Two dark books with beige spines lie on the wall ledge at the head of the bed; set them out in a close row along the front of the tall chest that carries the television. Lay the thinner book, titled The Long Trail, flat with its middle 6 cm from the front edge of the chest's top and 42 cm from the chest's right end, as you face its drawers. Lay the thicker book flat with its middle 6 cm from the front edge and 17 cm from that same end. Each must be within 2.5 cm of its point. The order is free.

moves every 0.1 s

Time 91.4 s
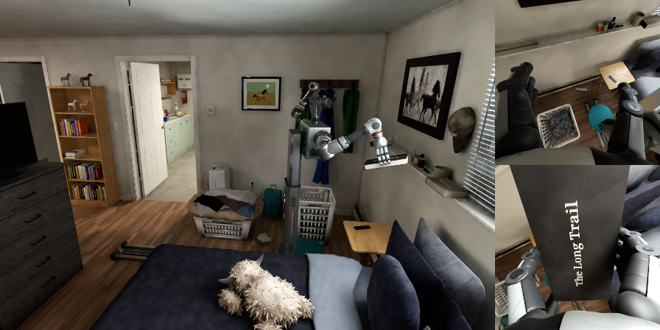C518 R705628685537591483451504413113t500433646i523564647m500564647r477564647e619621705 L693562958569558457447501415126t500576645i523426647m500426647r477426647e623599999

B443508476
B439507474
B436507473
B434506472
B432504471
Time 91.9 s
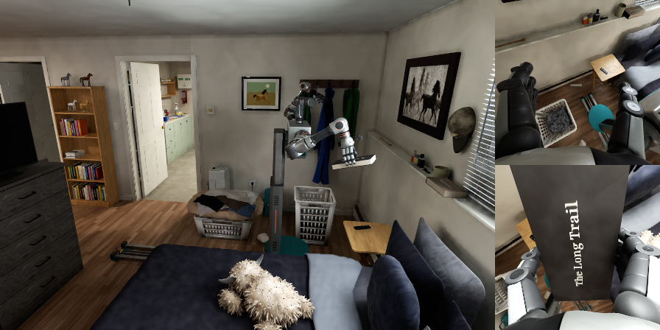C518 R652628682535591479442504419113t500433646i523564647m500564647r477564647e570621711 L668562955565558451439501421126t500576645i523426647m500426647r477426647e605599999

B429503470
B428502470
B427500469
B426498469
B426496469
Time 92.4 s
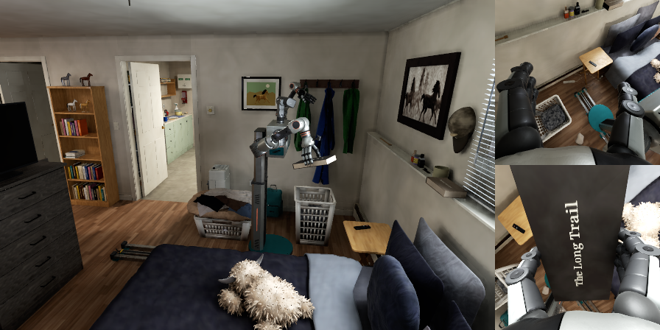C518 R591628682533591475433504426113t500433646i523564647m500564647r477564647e513621720 L638562951558558443430501429126t500576645i523426647m500426647r477426647e583599999

B427495469
B428493469
B429491470
B430490471
B432489472
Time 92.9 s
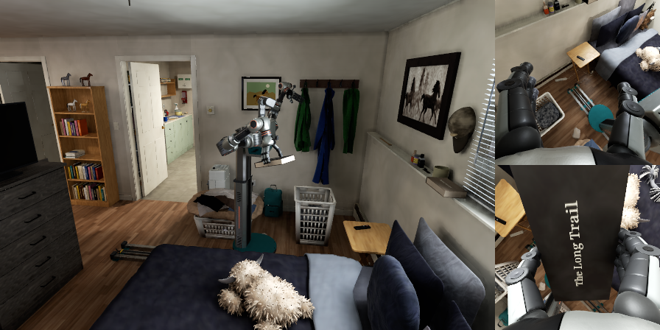C518 R530628684530591472425504434113t500433646i523564647m500564647r477564647e457621732 L607562946551558437422501437126t500576645i523426647m500426647r477426647e561599999

B435488472
B439487473
B442486474
B445486476
B449486478
